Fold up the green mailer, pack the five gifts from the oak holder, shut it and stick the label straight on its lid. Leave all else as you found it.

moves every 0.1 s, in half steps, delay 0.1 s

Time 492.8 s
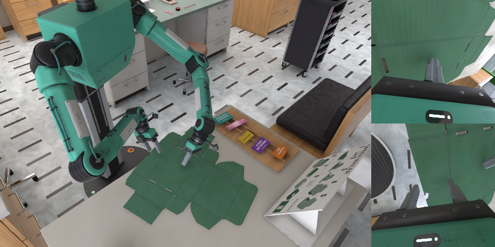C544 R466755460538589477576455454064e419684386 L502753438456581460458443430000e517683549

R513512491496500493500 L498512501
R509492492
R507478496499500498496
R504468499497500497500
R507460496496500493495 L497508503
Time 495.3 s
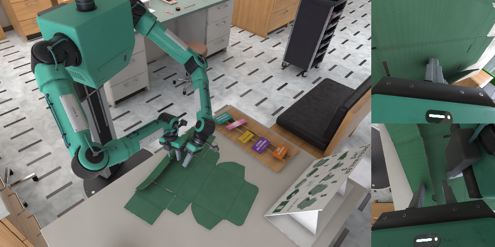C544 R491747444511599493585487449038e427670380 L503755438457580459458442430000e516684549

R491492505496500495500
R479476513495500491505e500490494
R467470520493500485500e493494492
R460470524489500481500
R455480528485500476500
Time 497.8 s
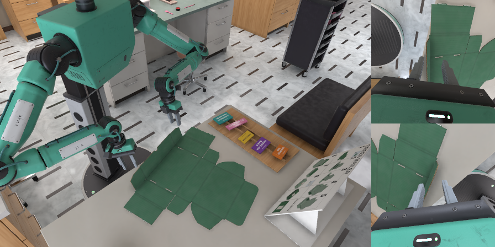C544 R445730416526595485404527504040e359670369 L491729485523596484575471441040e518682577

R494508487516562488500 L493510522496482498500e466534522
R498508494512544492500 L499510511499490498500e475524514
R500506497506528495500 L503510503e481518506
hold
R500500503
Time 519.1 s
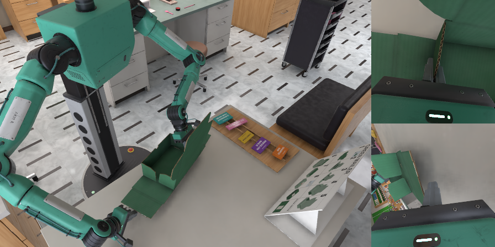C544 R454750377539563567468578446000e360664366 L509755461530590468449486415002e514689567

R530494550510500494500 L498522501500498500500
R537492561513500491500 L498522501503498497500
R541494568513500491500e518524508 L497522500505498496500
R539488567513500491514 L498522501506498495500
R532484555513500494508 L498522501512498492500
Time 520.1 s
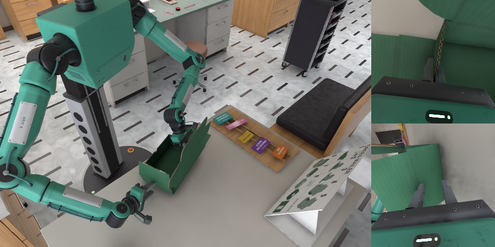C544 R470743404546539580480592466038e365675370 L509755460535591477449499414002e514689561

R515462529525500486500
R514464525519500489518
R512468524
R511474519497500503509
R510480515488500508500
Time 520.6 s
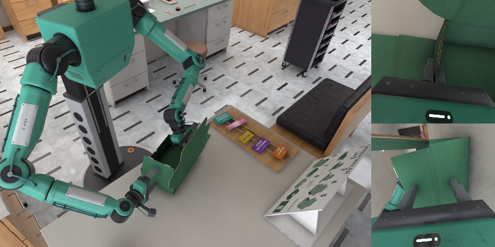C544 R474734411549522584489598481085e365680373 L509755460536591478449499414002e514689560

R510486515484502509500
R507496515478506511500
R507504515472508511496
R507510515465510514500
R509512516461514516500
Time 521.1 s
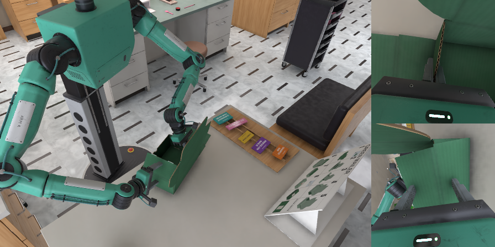C544 R476733413549544575478590462082e364672369 L509755460535591477449498414002e514689561

R507516515456514514500
R505516515456510514500e532454475
R505518515458510513495e541458477
R505520512458510513500
R505520515458508513500
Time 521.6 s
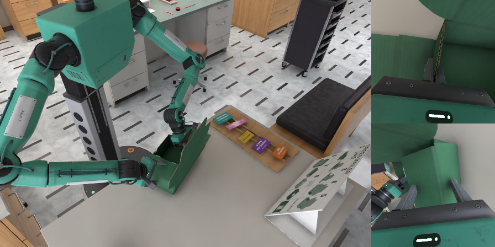C544 R477737416549575544462564433077e370659362 L509755460536591478449499414002e514688560

R505520512459508511500
R505514509476506505500
hold
hold
hold
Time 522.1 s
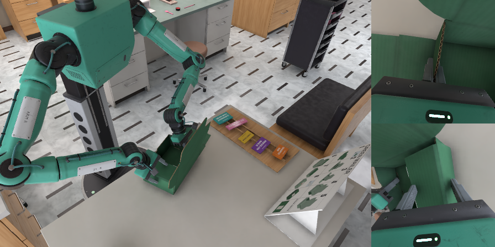C544 R478740417545586522455544422077e376662363 L509755460536591478449499414002e514689560

R501516502480500501494
R500526500460502503487
R500528500456502501500
R502530499460502500490
R498532494464502502500e530532516
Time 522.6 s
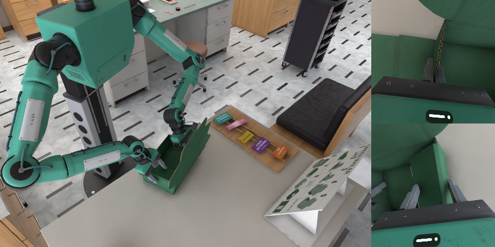C544 R477743415545589498453521414057e379667365 L509755460536591478449500414002e514688560

R499530496470500502490
R498522491476500500490
R498520494483500499490
R492518488494502500475
R491516487503500497471
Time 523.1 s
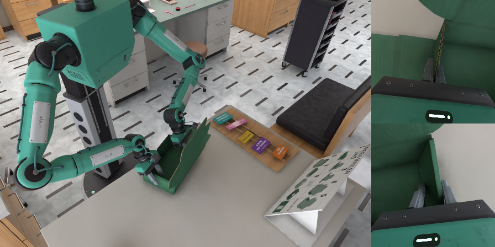C544 R476748412544586476452500412028e384673368 L509755460536591478449500414002e514689560

R493516495502498499500
R496518498494500502500
R496520498493500504500
R496522498493500504500
R496522498495502504497 L500512506
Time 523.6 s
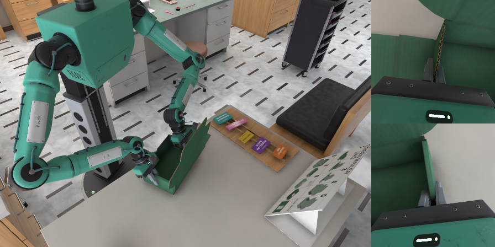C544 R475748410546585475453499412010e382672368 L509755460536591478449500414002e514689560

R496524498 L500504506500500497528
R497534500495502504500 L498500504
R497544500493502504500 L498502504
R496548498493502504500
R495550497493502504500 L498500501500498500504
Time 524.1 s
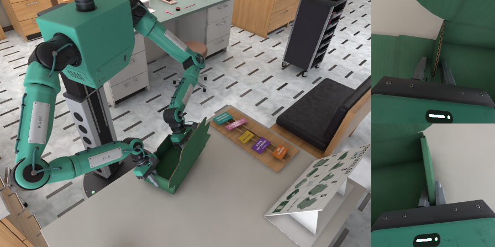C544 R475751410546585474453498412009e382674368 L509755461537591479449500414030e514689560

R493550498 L493492504
R493552498493502504500 L485482505501496502500
R495552497 L481470506503496503500e507492496
R495550497492502499506 L477460507502496506500e510490496
R495550497e510524515 L484456509502496506500e510488502
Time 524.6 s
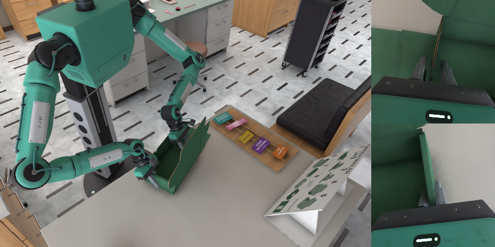C544 R475752410545585475454498411009e382675369 L505750462535592481451500413034e514688560

L489454509502498509496
L492452509502500511500
L494452511500500513500
R499530496493504492500 L498454513500500516500
R499516496496504493484 L500458513500500516500
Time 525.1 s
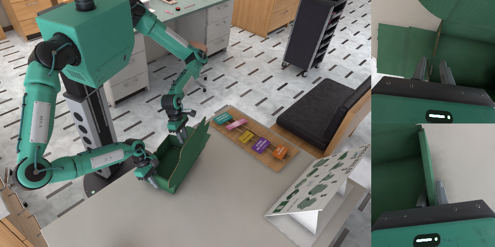C544 R474753410542587476454498411015e384674369 L502737465526595482453496412030e517685562

R500510494495504491500 L503468516499502517500
R500508494 L503478521497502518491
L511488538494502524500e508484562
L522498555488504529488e505480594
L537502579480506535500
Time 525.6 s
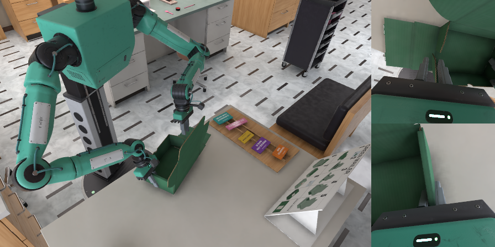C544 R474753410543587477453499412009e383674368 L504731472507597478453484413011e520681572

R502510496495500494500 L547502597475506538492
R502510496499500493500 L551502599472506535500
R502510493502502490500 L549506593469504532500
R502510493508502488500 L541520578468502525500
R500510494511500485500 L535536565469500519500
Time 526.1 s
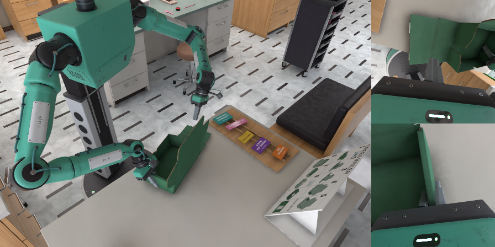C544 R474753410544587479452502412009e381673368 L517732496476586455459449424000e514673609

R500510494509500487500 L528552550471500515500
R500510494506500489500 L520566535472500514500
R500510494503502492500 L504566510478500511500
L491558489484500509500
L482536473487500506500
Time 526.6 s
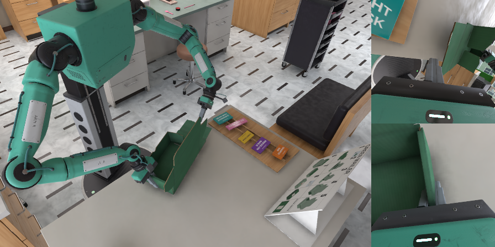C544 R474753410548587487453513413009e377671367 L522747505466569436467428439000e504676620

L480512465488500505500e497524479
L477500459491500505500
L475498453491500505500
L473496447488500505500
L472492443485500507500
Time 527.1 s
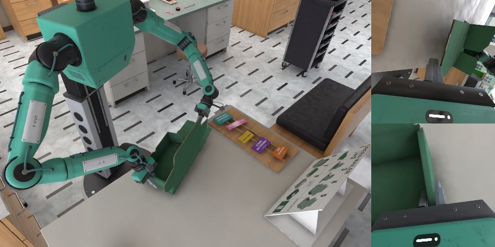C544 R474753409548587486452512413009e377671367 L517750495463560429472420447000e502684614

R505510503498498491500 L469492434487500509500
R505510503498498491500 L474490433487500509514
R503510500492500497500 L475486434487500506508
R503510500484502500500 L479484442488500505516
R501510502481500503500 L478478445487500506500e498520464
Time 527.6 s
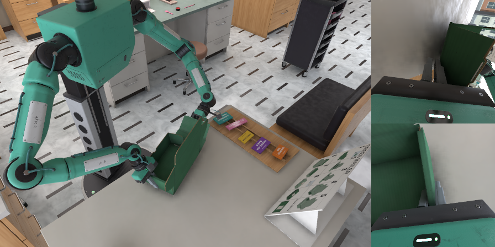C544 R474753409546587482452507412009e378671367 L511747479459548423477412458006e500692605

R504510505484498500500 L476476444485500507533
L477470452479500510500
L479464463475498514540
L484460472475498514529
L488462476478500511529
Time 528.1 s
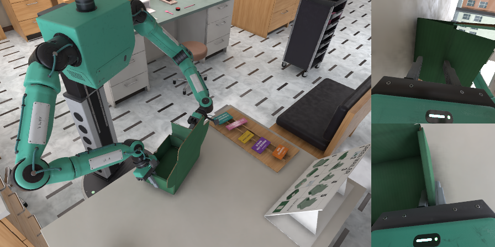C544 R474752410544587476453500412009e382674368 L505739467455529416487404474057e497699597

L490468479490500504500
L489476481503500497509
L488480484510500494500
L491488487515500493500
L494496490521496487500
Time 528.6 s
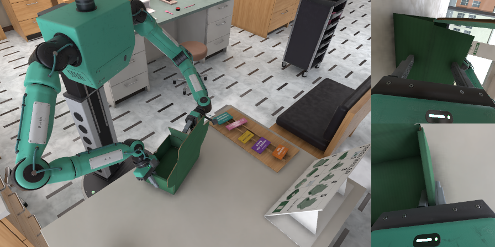C544 R474752410543587476453499412009e382674369 L503732462455527415487404476085e497700595

L494504490527492482496e554452498
L494510490533488477500
L494514490536486471500
L492516491538486467500
L492520491541488465496
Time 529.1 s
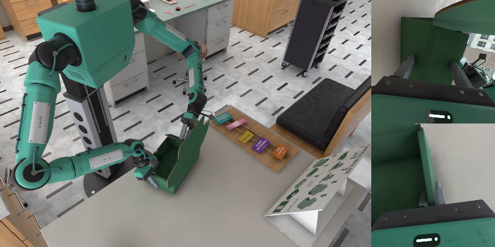C544 R474752410543587476453499412009e382674369 L501735459471558424472419449081e511687593

L492526491546486458500
L494530490550484451500e505516411
L496520493537488463500
L500506497517494483500
hold
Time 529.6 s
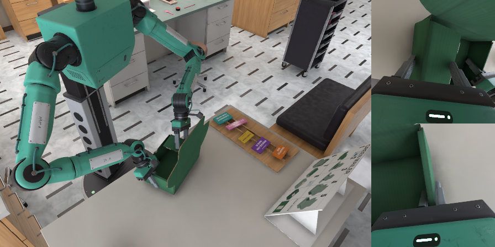C544 R474753410543587476453499412009e382674369 L500740456504585448457455422077e515687577

hold
hold
L500502500
E496500
E476499
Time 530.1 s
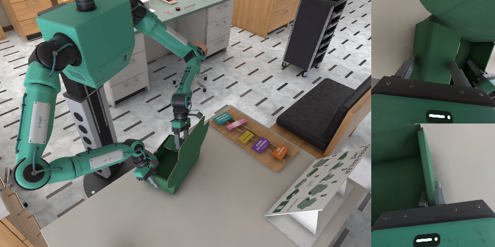C544 R474753410543587476453499412009e382674369 L500740457504586449457455421077e515687576

E446497
E415496
E399495
E403496
E428497
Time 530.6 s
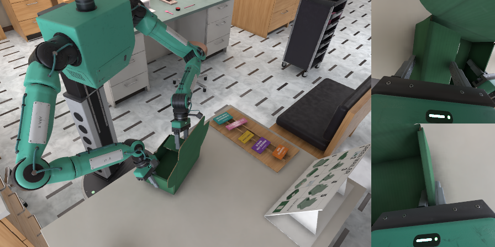C544 R474753410543587476453499412009e382674369 L500740457504586449457455421077e515687576

hold
hold
hold
hold
hold
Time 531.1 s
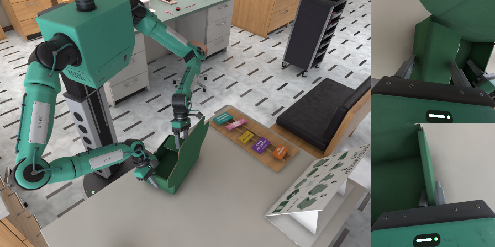C544 R474753410543587476453499412009e382674369 L500740457504586449457455421077e515687576

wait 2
L501512503514496483494
L504522501525494466487
L504522501527494462500
L503522503523494465490
L504520508520496469500e495506450
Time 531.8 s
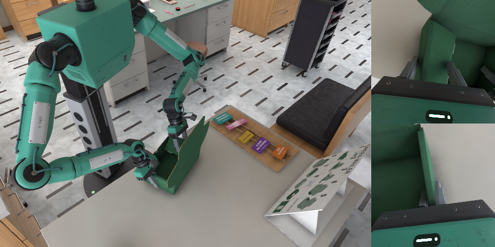C544 R474753410542587476452499412009e382674369 L501744457525590464453479414056e514689567

L502520507517498472490e495504456
L505516510515498480488
L505514510509500486490
L507514517502500494477
L507514519496500501473
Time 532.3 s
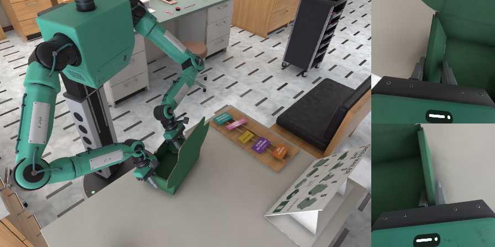C544 R474753409542588476452499412009e382674369 L503748460544586476453500412027e513690558

L504514514500500500500
L505518516508500494500
L503520516511500493500
L501520511508500494500
hold
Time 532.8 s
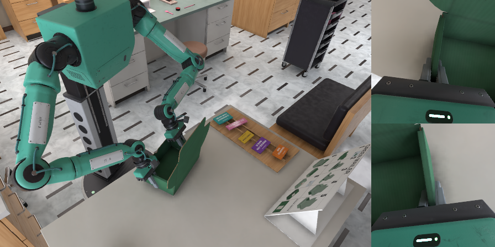C544 R474753410541588477452499412009e383674368 L504749462546585476452501412009e513690561

L501520509
L501530509
L501540511505498497500
L501542511506498495500e492508491
L501544509
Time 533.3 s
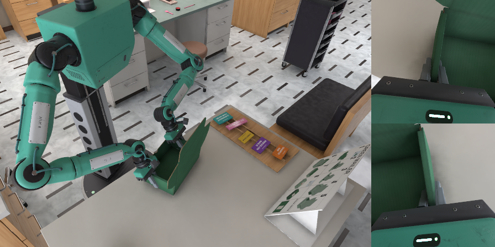C544 R474753410541588477452499412009e383674369 L504751462547585476452502412010e512691561

L501548509506498495500
L501550509
L503550509
L503550509503498490506
hold
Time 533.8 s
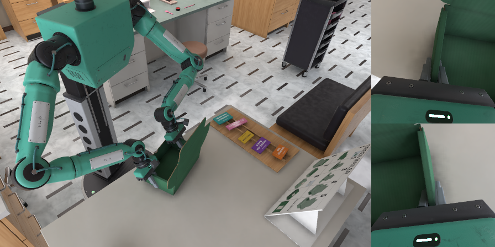C544 R474753410541588477452499412009e383674369 L504752462546586477452502412010e512691560

hold
L506546506
hold
hold
R502508501494498492515
R502508501494498492509 L509532505496498486500
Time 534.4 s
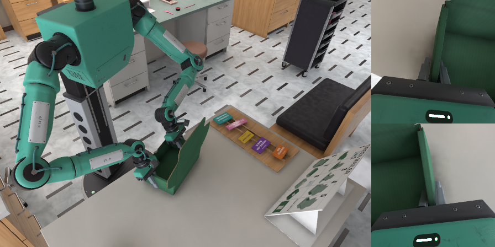C544 R474753410541588476452499412009e383674369 L503753463544587479452503413016e512691559

R502506501494500492521 L507518504495498488512
R503494499493500496500e504500501 L507498504495498488500
R504478499492500498500e508492496 L506476506496498492505
R499458502502500507500 L502454507498498506500
R487442507515500517500 L491438510502500520500
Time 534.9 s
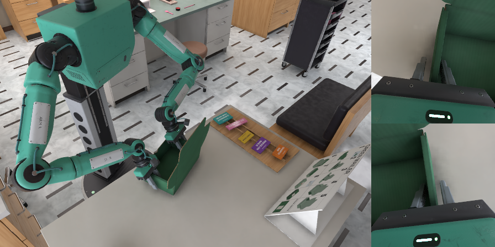C544 R475751409543587475453498412031e383673368 L504751463544587479452503412032e513690560

R475436505521498521500 L484432518504504526500e526468512
R470436503520494523504 L484430524506506527500e528464519
R470436497518488522500 L489434528509510526500e526464523
R471438487515484519500 L494444534509518524514
R467442458510476514500 L504460539514536521500
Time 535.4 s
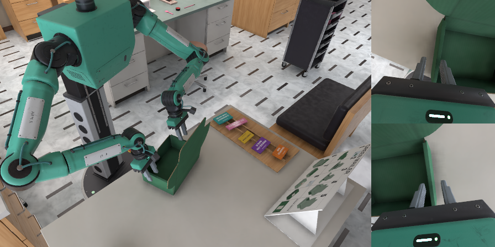C544 R469734410526596491457504410035e381660362 L501733468523596483449497414032e519682565

R465446437508468509500 L513474544518556516519
R470460436505470504500 L517486539516562509500
R478474445504476501505 L516492535513560504511
R480482450502480501500 L516494535513558504500
R481480448499480502500 L520494538513560504512
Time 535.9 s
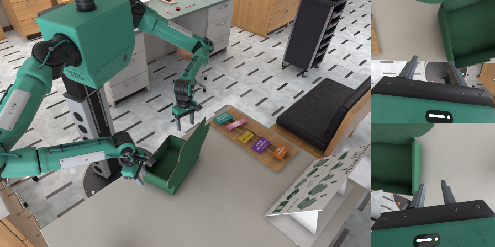C544 R461722395520598503480508402040e367646359 L504727477505599491415499447068e526671572

R483478442501476503500 L524494550512572502500
R486478437502476501500 L533496563510584501500e518450543
R491478434502476501500 L548500568506580500500
R499480437501478503500 L561504567502568501500
R509484440499482502500 L579512569500564500500
